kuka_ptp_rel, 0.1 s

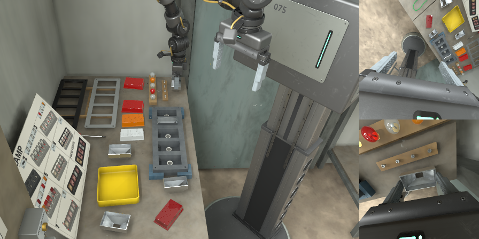R joints -29 80 -85 91 25 -10 129, -68 -603 49, 0 0 -100, -70 -71 0, 83. L joints 137 -4 -97 118 -55 36 -139, 314 -40 541, 0 0 -100, 0 -100 0, 110. Torso joints 945. Base. Camera 890 315 967, -55 -51 -66, -71 70 6

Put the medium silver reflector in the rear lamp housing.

R: PTP_REL {A1 -0.46, A2 0.93, A3 -0.16, A4 1.21, A5 0.63, A6 -0.25, A7 -0.13}
R: GRIP(76.7)
